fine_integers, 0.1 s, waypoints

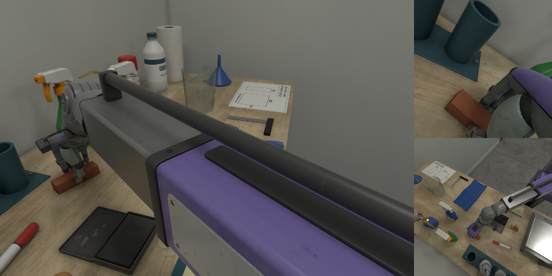R 725 -372 23, 0 0 -100, 95 -31 0, 22, tips 17 28 122, 21 65 123, 4 64 123, -12 63 119, -28 62 108. Camera 278 4 405, 27 -82 -50, -95 -31 -1
72482,-37155,2283,-25366,-18509,63,2195,1697,2759,12172,2069,6491,12298,442,6417,12254,-1227,6303,11944,-2795,6198,10777

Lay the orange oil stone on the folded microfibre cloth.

72484,-37155,4283,-25468,-18350,-4,671,1859,6139,10572,1984,4384,11685,484,5522,11924,-1214,5810,11796,-2793,6044,10777
